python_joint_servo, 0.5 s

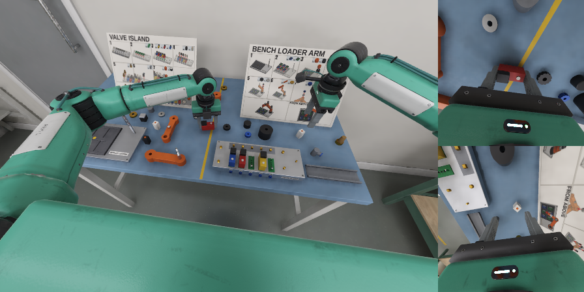R joints 82 48 -77 99 86 -98 -39, 604 -264 130, 0 1 -100, 100 0 0, 61. L joints 76 31 -83 93 78 -90 76, 611 126 28, 0 0 -100, 25 -97 0, 56. Torso joints 585. Base. Camera 129 9 547, 58 8 -81, 14 -99 0
right.servo_j([1.431, 0.839, -1.339, 1.735, 1.500, -1.702, -0.689])
right.gripper.move(0.061)
left.servo_j([1.320, 0.549, -1.443, 1.629, 1.359, -1.573, 1.318])
left.gripper.move(0.056)
torso.move(0.585)
base.move(0.000, 0.000, 0.000)

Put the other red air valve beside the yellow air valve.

right.servo_j([1.432, 0.839, -1.338, 1.734, 1.501, -1.703, -0.689])
left.servo_j([1.416, 0.454, -1.430, 1.731, 1.446, -1.658, 1.063])
left.gripper.move(0.045)
